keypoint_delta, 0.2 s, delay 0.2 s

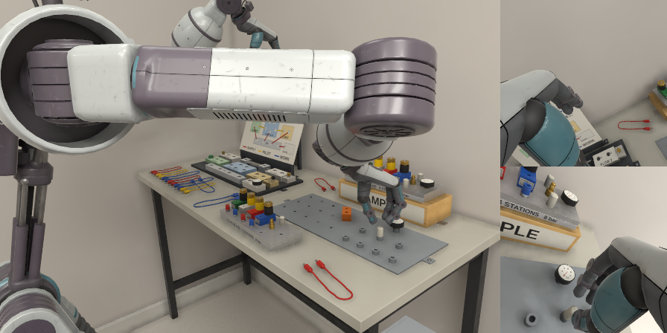R 325 446 938, 6 100 -6, 100 -6 4, 18, tips 21 39 153, 34 77 155, 9 78 154. L 50 46 1351, 0 100 0, -79 0 -62, 119, tips 22 14 152, 30 -130 154, 6 -130 154. Camera 1372, -2 29 96, 100 7 0

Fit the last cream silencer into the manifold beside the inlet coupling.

R499505500501500501501500501t500500500 L500500500
